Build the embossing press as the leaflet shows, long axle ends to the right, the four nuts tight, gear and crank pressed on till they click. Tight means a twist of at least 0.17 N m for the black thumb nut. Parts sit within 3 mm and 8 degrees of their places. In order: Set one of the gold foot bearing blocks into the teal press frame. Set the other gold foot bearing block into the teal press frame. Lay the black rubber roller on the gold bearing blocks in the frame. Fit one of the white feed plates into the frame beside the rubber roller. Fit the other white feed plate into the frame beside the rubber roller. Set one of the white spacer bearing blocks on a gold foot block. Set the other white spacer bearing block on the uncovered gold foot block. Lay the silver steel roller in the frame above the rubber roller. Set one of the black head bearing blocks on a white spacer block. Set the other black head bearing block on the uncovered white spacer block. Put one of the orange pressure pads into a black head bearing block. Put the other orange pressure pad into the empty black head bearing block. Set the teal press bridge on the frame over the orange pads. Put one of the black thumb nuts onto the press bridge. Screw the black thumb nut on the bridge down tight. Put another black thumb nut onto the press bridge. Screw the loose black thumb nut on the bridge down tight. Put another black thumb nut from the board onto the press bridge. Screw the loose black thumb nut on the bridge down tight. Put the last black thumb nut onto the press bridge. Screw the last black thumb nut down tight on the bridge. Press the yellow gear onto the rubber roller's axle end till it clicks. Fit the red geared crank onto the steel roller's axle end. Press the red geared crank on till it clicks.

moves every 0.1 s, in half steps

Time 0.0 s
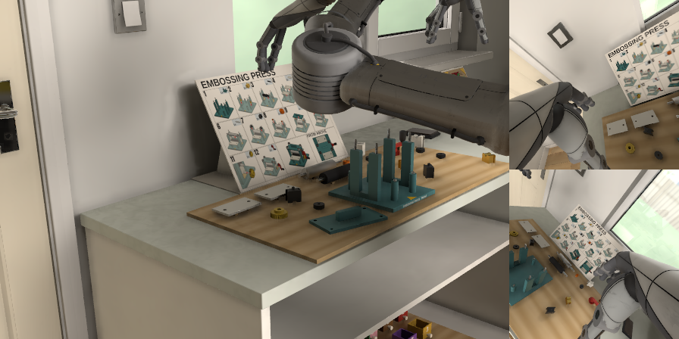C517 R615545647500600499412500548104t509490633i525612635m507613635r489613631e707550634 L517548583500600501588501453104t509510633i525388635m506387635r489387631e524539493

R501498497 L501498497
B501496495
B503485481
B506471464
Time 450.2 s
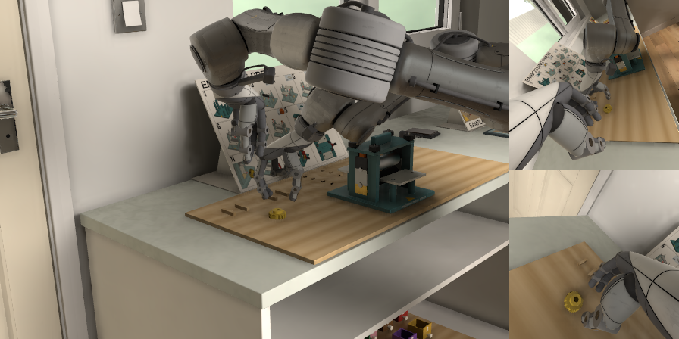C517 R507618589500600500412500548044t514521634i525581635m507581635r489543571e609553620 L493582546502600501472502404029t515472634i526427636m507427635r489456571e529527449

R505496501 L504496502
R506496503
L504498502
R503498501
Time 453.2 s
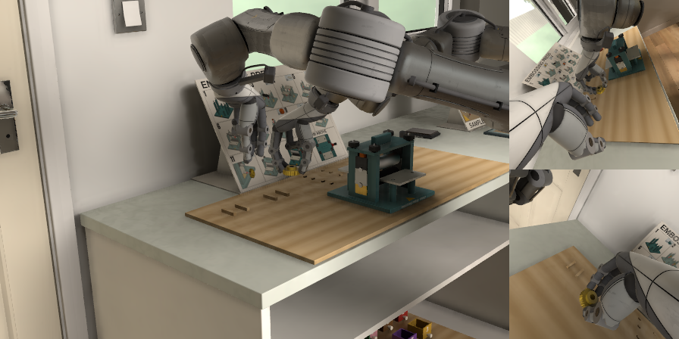C517 R516601589499600500416500554027t515529634i526573635m507571635r489543566e612542625 L493582547502600501472502404029t515472634i526427636m507427635r489456571e529527449

R573416529499512498500t500512497i499494499r500501497e544440544
R581428536499512498500t500510497i499495499m500494498r500501497
R589440541501514497500t500508498i499496499m500495498r500501497
R595456544501514497500t500507499i499497500m500496499r500501497
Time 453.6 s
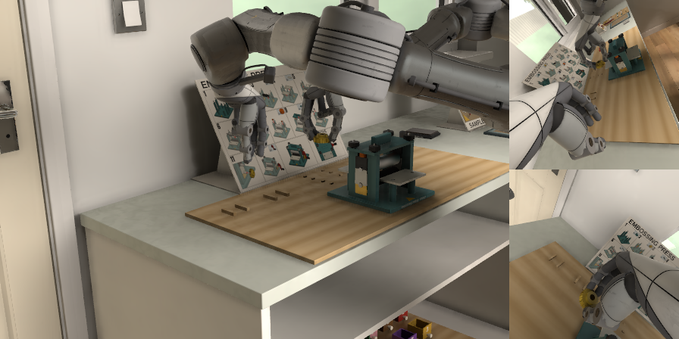C517 R534587597499600500421499562028t515527634i526573635m507571635r489544562e624530636 L493582547502600501472502404029t515472634i526427636m507427635r489456571e529527449

R600470544501514497500t500507499r500501498e564470550
R601484545501514497500t500507499r500502499e569476550
R601490545501512497500t500506499i500498499e570484549
R597496543500512496500t499504499i500499499m500497499r500500501e567490544
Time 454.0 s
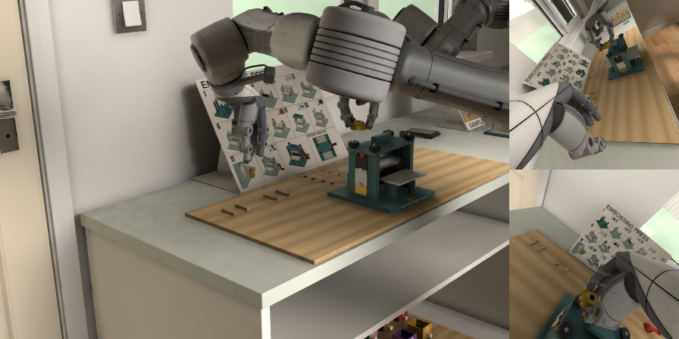C517 R552584606499600500427499568029t515527634i526573636m507571636r489546561e640525648 L493582547502600501472502404029t515472634i526427636m507427635r489456571e529527449

R588500539500512496500t499503499m500498499r500499502
R560512527t499503499r500499503
R531522514499504498500t499506499m500497499r500499503
R515520505t500508499i499498500m500496499r500500501
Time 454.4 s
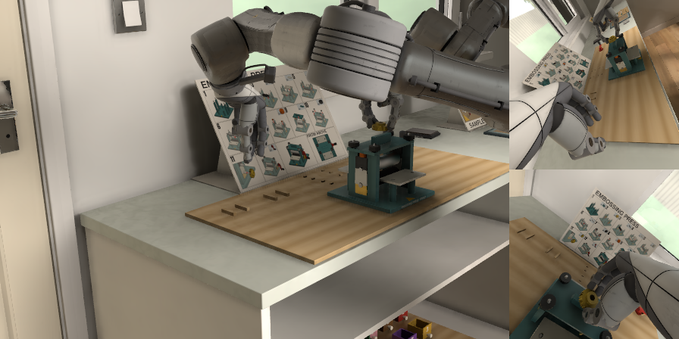C517 R566587612500600500431500572029t515527634i526573635m507571635r489545564e649526654 L493582547502600501472502404029t515472634i526427636m507427635r489456571e529527449

R505508501501502497500t500508499r500500499
Rt499507499i499497500r500501498
Rt499506499i500497499
R504498500t499504499i500498499m500497499
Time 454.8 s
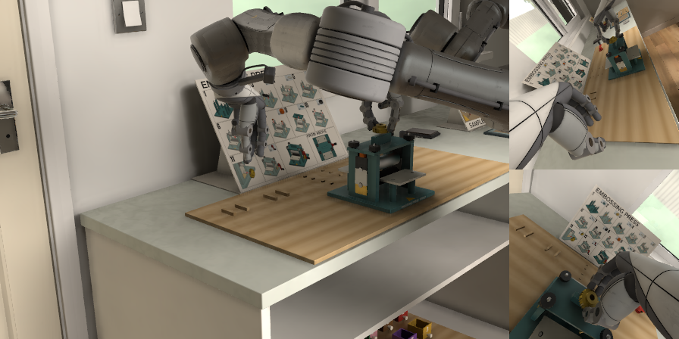C517 R566587612501600500432500573029t515527634i526573635m507571636r489546562e649526654 L493582547502600501472502404029t515472634i526427636m507427635r489456571e529527449

R506502503t499504499r500499501
R507506505499500503500t499503499i500499500
R509508504t500502500m500499500r500500501
R509506504500498504500t500501500i500500501m500501500r500501499
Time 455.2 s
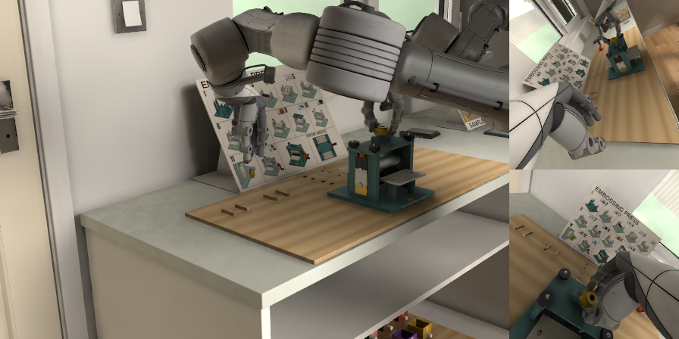C517 R567589613499600500431500573030t515526634i526573636m507571636r489545563e650527655 L493582547502600501472501404029t515472634i526427636m507427635r489456571e529527449

R506504503t500499500i500501500
Rm500501500
Rt500499500i500502500m500501500
Rt500498500i500503500m500503500
R502500499504500495500t499496500i500505500m500507500r500499502
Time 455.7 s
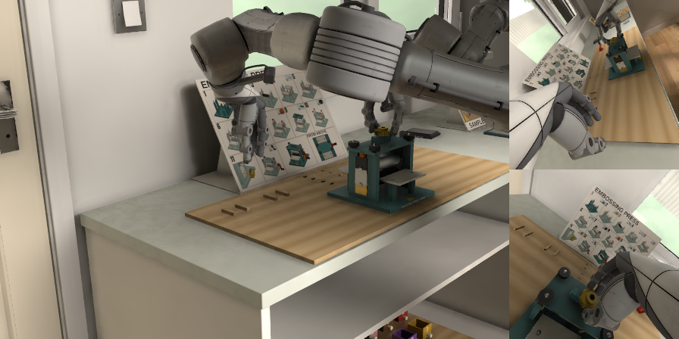C517 R567590613498600500431499572033t514525634i526576636m507573636r489546562e651528656 L493582547502600501472502404029t515472634i526427636m507427635r489456571e529527449

R501500497509500488500r500499505
R500502496513502486500t500498500r500499506
R498502497514502485500r500499506
R500502496513500486500r500499504
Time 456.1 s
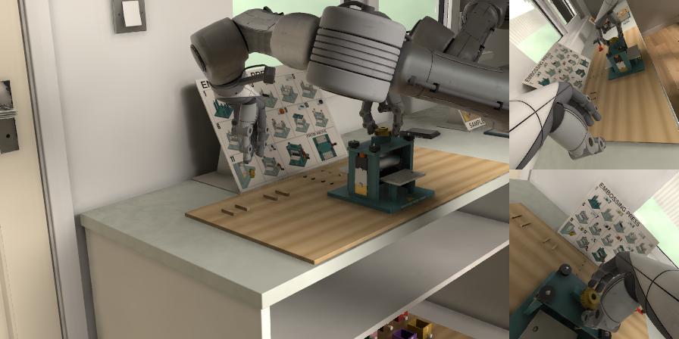C517 R567590613509599508431500573041t514522634i526579636m507579636r489545568e645525651 L493582547502600501472501404029t515472634i526427636m507427635r489456571e529527449

R500500496511500487500r500499503
R502500496507500492500 L503496501
hold
hold
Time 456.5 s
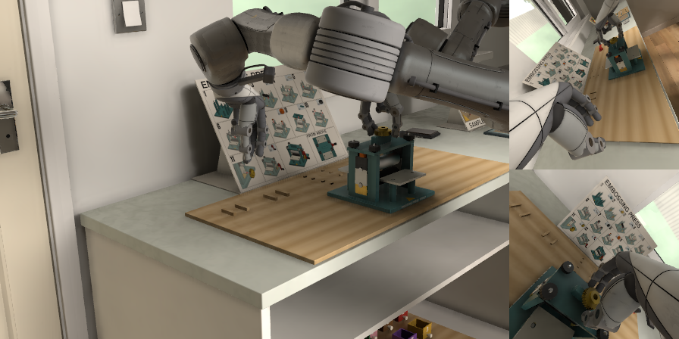C517 R567591612515598513431501573042t514522634i526579636m507580636r489544571e641524648 L493582547502600501472501404029t515472634i526427636m507427635r489456571e529527449

Rt500502500i500498500m500498500
R503498501t501505500i500494500m500494500
Rt501505500
Rt501505500i500495500m500495500
Rm500498499
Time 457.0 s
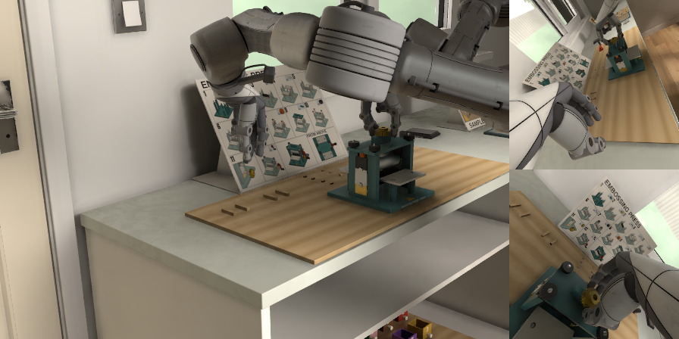C517 R567591613515598513431501573031t515526634i526574636m507574636r489544571e641524648 L493582547502600501472501404029t515472634i526427636m507427635r489456571e529527449

Rt501509498i499495499m500495498r500500498
Rt501515496i499492498m500493497r500500497
Rt501513497i499493498m500494498r500500497
Rt501512497i499493498m500494498r500500497
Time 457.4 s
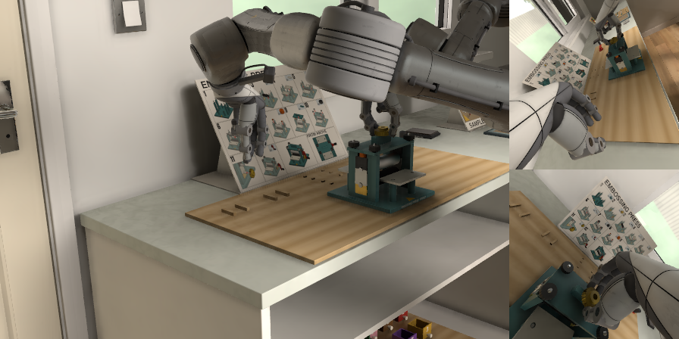C517 R567591613515598513431501573028t515529634i526573636m507573635r489544569e641524648 L493582547502600501472501404029t515472634i526427636m507427635r489456571e529527449

Rt500510498r500500497
Rt500509498i499494499m500495499r500500497
Rt500509498r500501497
Rt500508498i499495499m500496499r500501497
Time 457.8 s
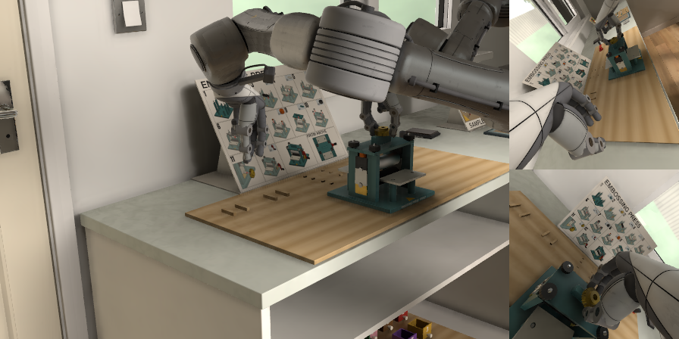C517 R567591613515598513431501573028t515528634i526573635m507572635r489544565e641524648 L493582547502600501472501404029t515472634i526427636m507427635r489456571e529527449

R503496501t500506499i499496499m500497499r500501497 L505498501t500498500i500502500
R508484507496500505500t500505499i499497499r500501498e516492507 L514506513498492492500t501494500i500505500m500504500
R516470512491502508500t500505499m500498499 L526514524494484482500t501491500i500509500m500507500
R527474522480502514500t500505499r500500501 L536518534495478475500t502490500i500506500m500510500
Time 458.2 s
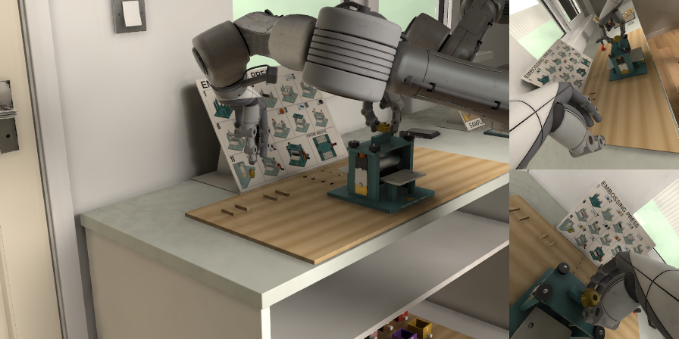C517 R568588614512599510432501573029t515527634i526573635m507572635r489545562e645522650 L496584549509600499477501403020t516467634i526432636m506431635r489456571e528527451

R535488533473504521500t500506499 L538520538497476474500t501496500i500506500m500504500
R539496535471506522500t500507498 L541520539497476474500t501496500i500504500m500504500
R537496532469504523500t500508498i500496499m500497499 L541520534498476473500t500498499i500503499m500501500e490500522
R533498529469504523500t500508498r500501499 L538522533500476472500t501491497i499505498m500504498r500500498
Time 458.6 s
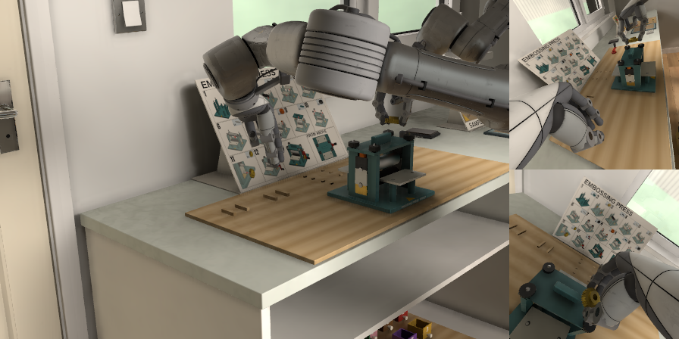C517 R575586620496599489433506574029t515528634i526573635m507572635r489545563e665528661 L505589557529596500496501400007t517461634i526438636m506437635r489456571e525528456

R534502531470506524500t500510498i499495499m500496499 L536522534500474472500t500499500i500501500m500501500r500500501
R535508533470506524500t500510498i499494499m500495499r500501498 L538524533503474473500t500498500i500501500m500501500r500501500
R534510531470504524500t500510498 L540522532505476474500t500494498i499503499m500503499r500500498
R535514528470504524500t500510498 L540520532505476474500t500502501i500499501m500500501r500500501
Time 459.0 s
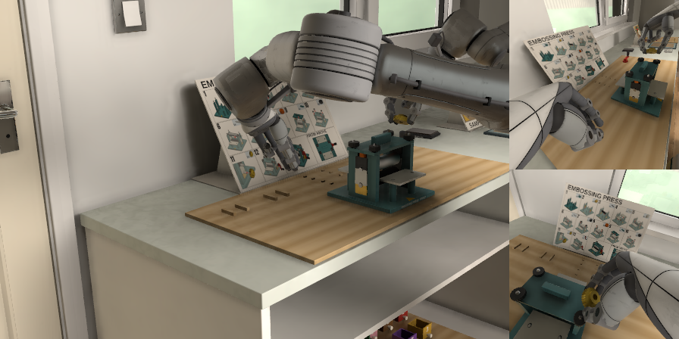C517 R580587625480593470435510575028t515528634i526573636m507572635r489546562e687538668 L512594564546589507513501401003t517458633i526440635m507438635r489457571e524530458

R534518526470504524500t500509498i499495499m500496499e596544506 L541522531505476474500i500498501m500500501r500500501
R531520526470504524500t500508499i499496499m500497499e593544501 L541522531507474473500
R530522524470506524500t500507499e589546497 L542522529510476473500
R528526523471506526500t500506499m500498499 L542522529510476473500
